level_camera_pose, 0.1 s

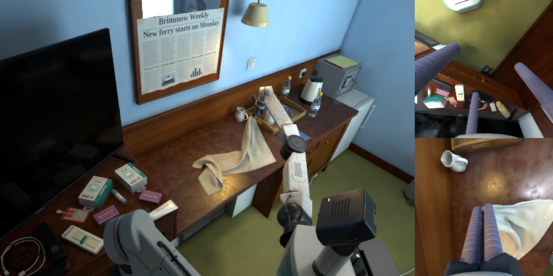R 400 961 1482, -3 89 45, 100 3 0, 9. L -100 724 286, 0 100 0, -7 0 -100, 116. Camera 1205, 6 62 78, 100 -9 0
R600740620497589545600503500009 L475681322500600500493500400116

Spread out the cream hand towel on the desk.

R592746625494585552599513490005
